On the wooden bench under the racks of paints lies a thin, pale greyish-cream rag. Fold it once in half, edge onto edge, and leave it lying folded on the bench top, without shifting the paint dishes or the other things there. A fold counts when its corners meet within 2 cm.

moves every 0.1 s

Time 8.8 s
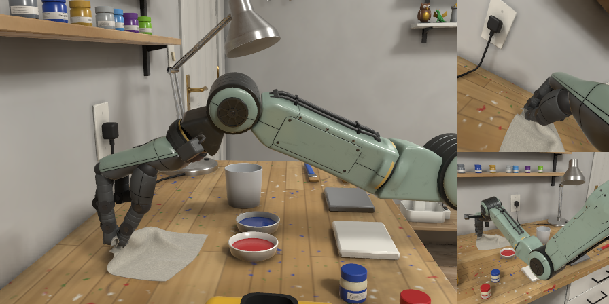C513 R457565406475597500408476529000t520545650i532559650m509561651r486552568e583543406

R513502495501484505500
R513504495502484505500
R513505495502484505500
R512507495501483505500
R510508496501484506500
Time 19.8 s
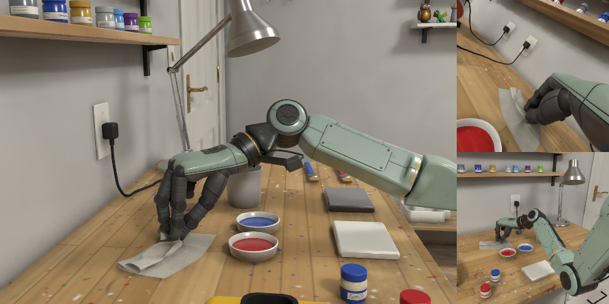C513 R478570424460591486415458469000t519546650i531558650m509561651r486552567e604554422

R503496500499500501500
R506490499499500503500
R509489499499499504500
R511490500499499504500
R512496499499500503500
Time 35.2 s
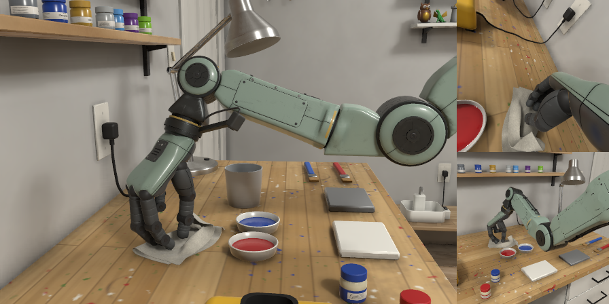C513 R475574425515598512423519439014t519539648i531572650m508573650r487548580e569530424

R485501499500487500500
R485502498500490500500
R486502498500494501500
R492502499i501505501
hold
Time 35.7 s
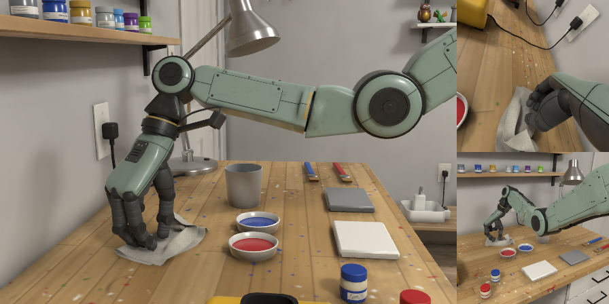C513 R468574425513598514434519428015t519539648i530572650m508573650r487548580e561520426

Ri501506501
hold
Rt500498500i501507501m500502500
R500501501501500499500t500494500i501511501m500505500
R501501501502500498500t500491500i500515501m500508500
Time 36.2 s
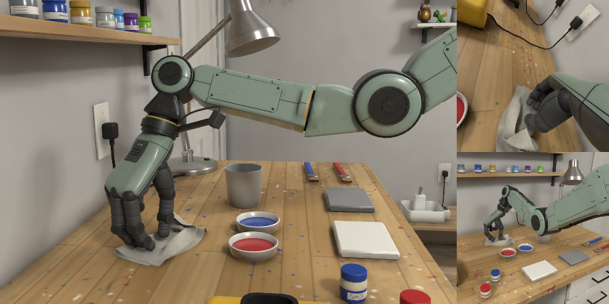C513 R468573425513598515434520428022t519536648i531578650m508577650r487548580e561520426

R502501502501500499500t500489500i500519500m500510500
R503502502499500501500t500489500i500521499m500511500
R503503503498500502500t500489500i500522499m500511500
R503503503498501502500t500489500i500522499m500511500
R503503503498501501500t501488500i499521498m500511500
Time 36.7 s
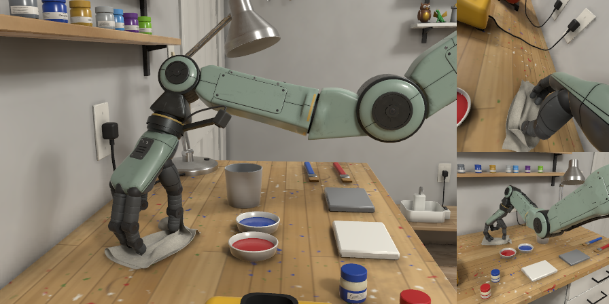C513 R469573426510599512433516427060t519519649i530603649m508594650r487548580e562522427

R503504503499500501500t501488500i500520498m500511500
R503503503499500501500t500489500i500517498m500511500
R503503503t500493500i501511499m500510500
R503503503499500500500i501503500m500509500
R503503502i501489503
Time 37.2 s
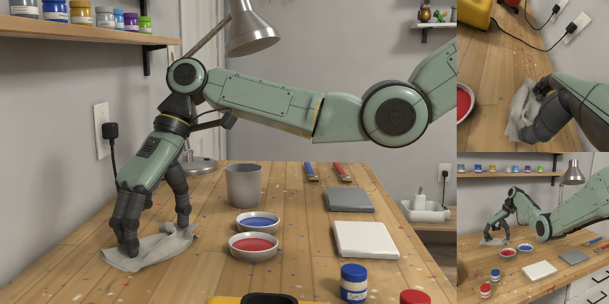C513 R470573428508599509433512427087t519507649i530622647m508604649r487548580e565525428

R503503502500501500500i500485503m500506501
R503502503500501500500i500487502
R503503503499500500500t500502500i500495501m500502501
R503503503t500500501i500496501m500499501
R503503503t500499500m500498501
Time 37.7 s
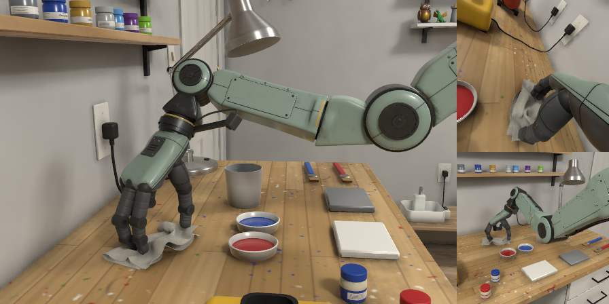C513 R471573429506600508433510427082t520507649i531607650m508609650r487548580e566526429

R503503503500500499500t500499500m500496501
R504503503i500498500
R504503504500501500500m500497500
R503503504
R503502503500500499500i501500500m500498500
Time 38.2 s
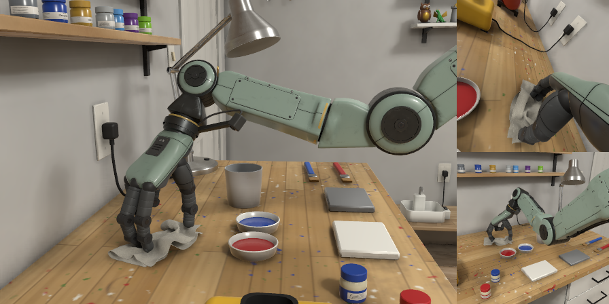C513 R472573430505600507432508427080t519507649i531605650m508605650r487548580e568528430

R503502502500500499500
R502502502
R502502502
Ri499500500
hold
Rm500500501
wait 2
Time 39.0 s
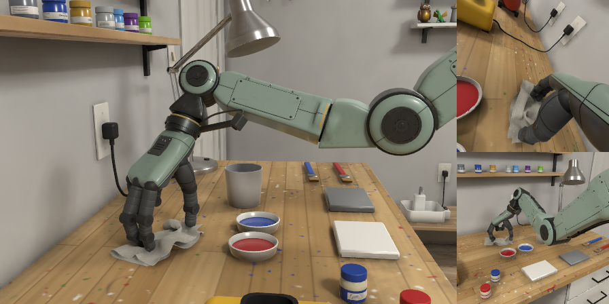C513 R473573431505600506433508427080t520507649i530605650m508605650r487548580e568528430

R501503501498500501500m500501500
R502504501497500503500
R502504502497501503500
R501504501497501502500
R501503501498500501500m500501500
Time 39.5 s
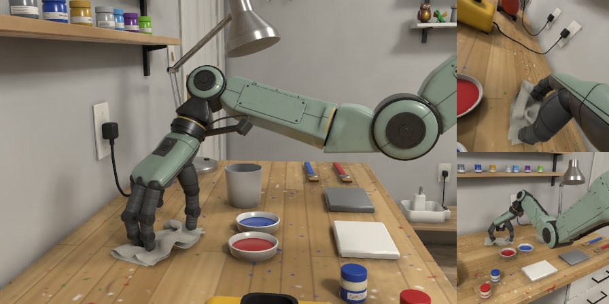C513 R473574431500600501432501427080t520507649i530605650m508605650r487548580e571531431

R501503501499500500500
R500503500499500500500
hold
hold
R501503501t500498500i500502500m500503500
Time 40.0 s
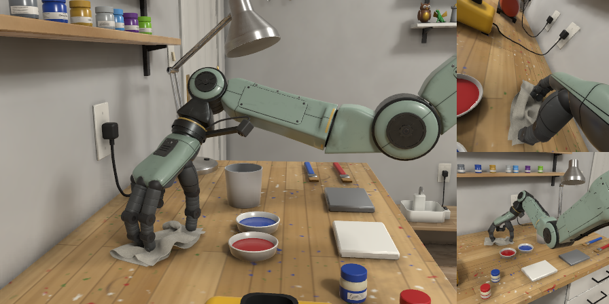C513 R473575431499600500432499426081t519506649i530605650m508605650r487548580e571531432

R502503502499500501500t500494500i500506500m500508500
R502503502t500489500i500509500m500513500
R503503503t500485499i500510500m500512500
R503503504t501486499i500507500m500506500
R503503504
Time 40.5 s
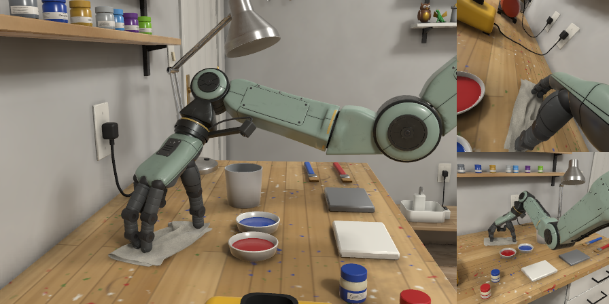C513 R474575432499600499433499426107t519492648i530617650m508619650r487548580e572531432

R503502503
R503502502t500501500m500499500
R503502502t500511502i500496500m500496500r500500498
R503503503t500519503i500493501m500492500r500500496
Rt501523503i500491501m500490500
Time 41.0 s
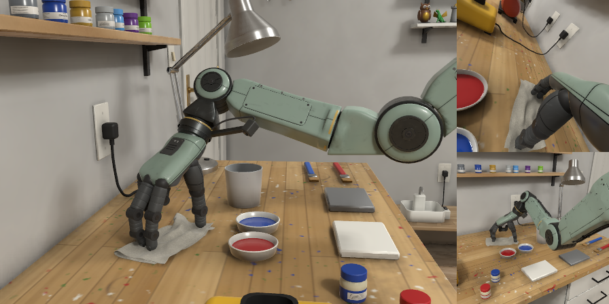C513 R475575434499600500433499426098t519497649i530613651m508613650r487548577e573532433

R501503500t501516502i500495501m500494500r500500496
Rt500494499i500506499m500507500r500500503
Rt500487498i500509499
Rt501486497
Rt501490497
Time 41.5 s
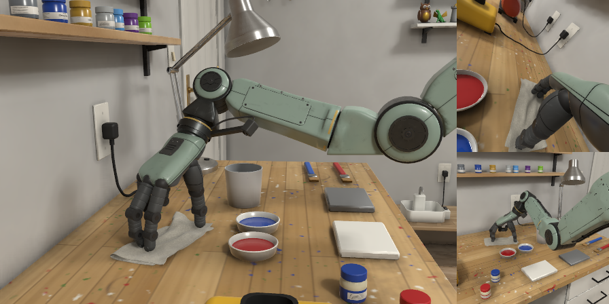C513 R475575433499600500433499426105t519494649i530618650m508617650r487548579e573532433

hold
Rt501496499
Rt501499500
hold
Rt501501501
Rt501502501m500501501
R501501500t501503501
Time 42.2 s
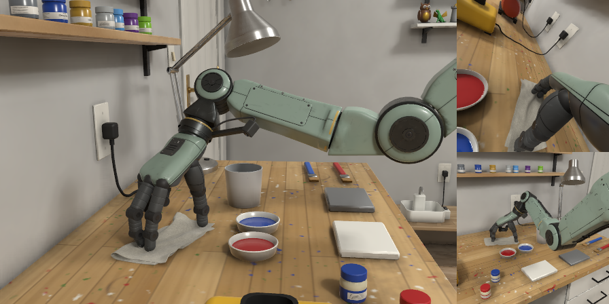C513 R475575433498600499433498426109t520490648i530618650m508618650r487548580e573532433

R501499500
R501492500t500503501
R500483501
R501476503499504500500
R501474505499510500500
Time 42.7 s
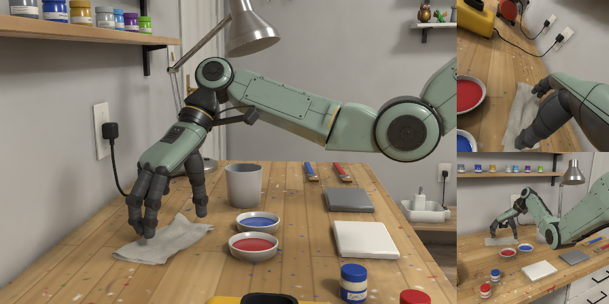C513 R476568434498600499431498428106t520494649i530618650m508619650r487548580e573532433

R502478506500514500500
R501483505500516500500
R501488505500517499500
R501490505500517499500
R501491505500516500500
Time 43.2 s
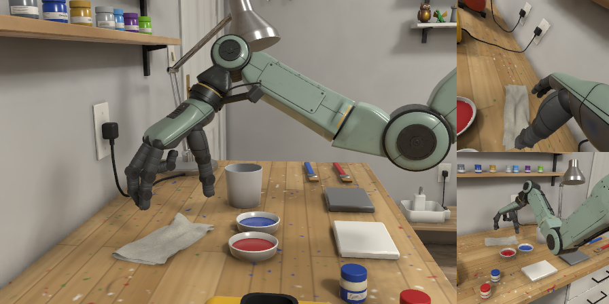C513 R476560437499600499414498449106t520494649i530618650m508619650r487548580e577536432

R501491505501516500500
R501492505501517499500
R501492506500517499500
R501492507500516500500
R501492507501516500500
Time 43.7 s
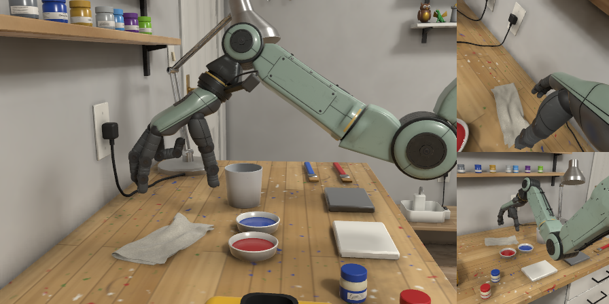C513 R477554440499600499402499482106t520494649i530618650m508619650r487548580e579538429

R502492508501517499500
R502492508500517499500
R502492510500516500500
R503491513501515500500
R503491514501512499500
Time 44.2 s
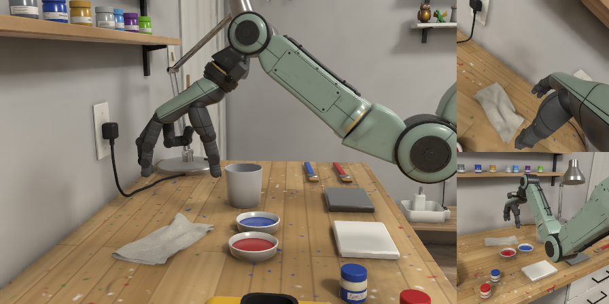C513 R478550445499600500401499511106t520494649i530618650m508619650r487548580e579539427

R502492514500508499500
R502495510500504500500
R501498505
hold
hold
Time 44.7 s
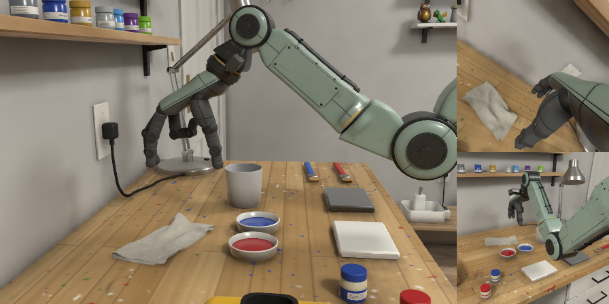C513 R479547450499600500402500522106t520494649i530618650m508619650r487548580e578538428

R501500498500501499500
R505504495499502497500
R510509491498504494500
R514517487497507491500
R515524486497508489500
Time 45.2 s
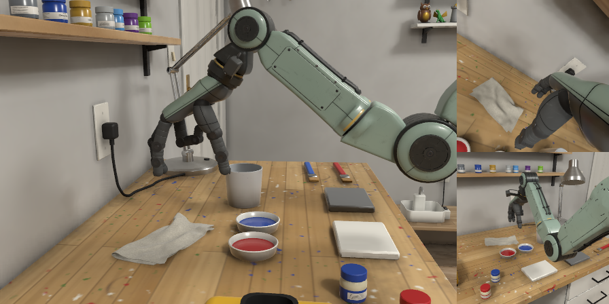C513 R483551447508600497404509528106t520494649i530618650m508619650r487548580e579539426

R511531488497508488500
R507534492497508489500
R504531496498505493500
R502525499
R501517500
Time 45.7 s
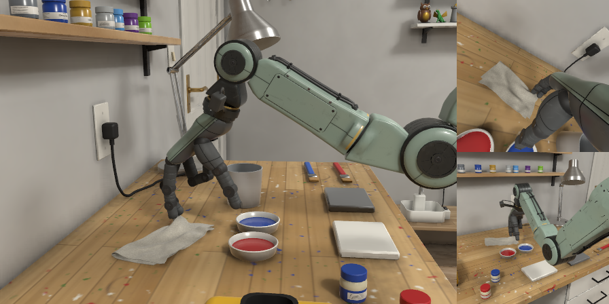C513 R488568443523597491411524537106t520494649i530618650m508619650r487548580e580540424

R500511500
R500506500
hold
Rm500500499
hold
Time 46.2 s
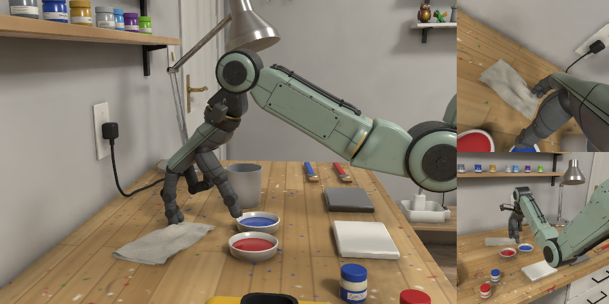C513 R488571443522597491410524537106t520494649i530618650m508618650r487548580e581541423

R500499500
R500490500500499502500
R501479500502498505500
R501468502503497508500
R500461504503496509500
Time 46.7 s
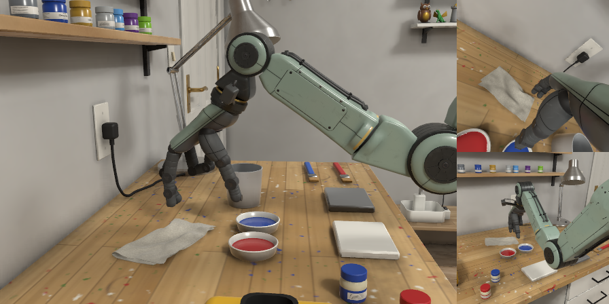C513 R488560443513599495407514535106t520494649i530618650m508618649r487548580e582542423

R500460507503496509500
R499464509503497509500
R498473510503498507500
R498482508502498504500
R498491504500499502500
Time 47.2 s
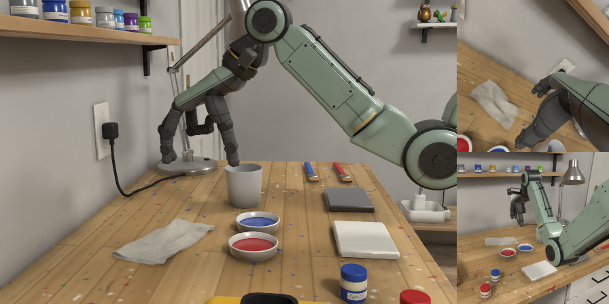C513 R486545448500600500405500530106t520494649i530618650m508618649r487548580e582541426

hold
R500500500500500500500
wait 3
R500501500
hold
hold
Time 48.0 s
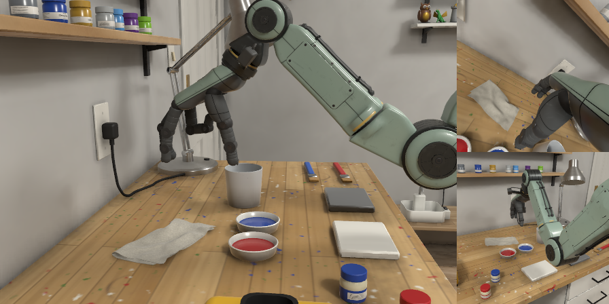C513 R486545448500600500405500530106t520494649i530618650m508618649r487548580e582541426

hold
hold
hold
hold
hold
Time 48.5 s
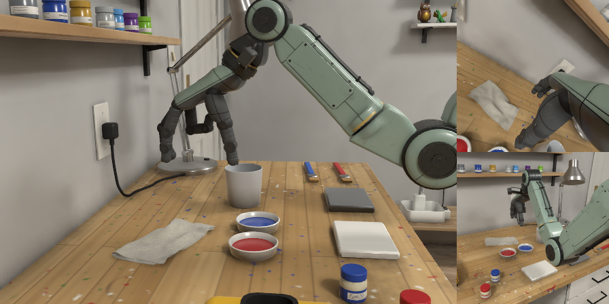C513 R486545448500600500405500530106t520494649i530618650m508618649r487548580e582541426

hold
hold
hold
hold
hold
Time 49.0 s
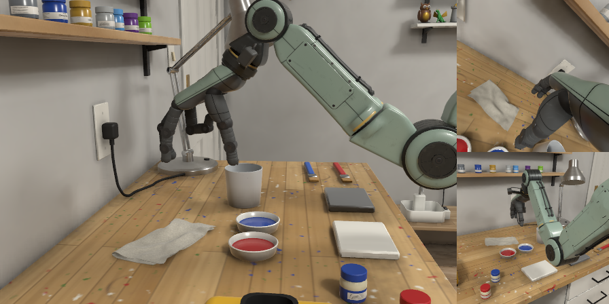C513 R486545448500600500405500530106t520494649i530618650m508618649r487548580e582541426

done
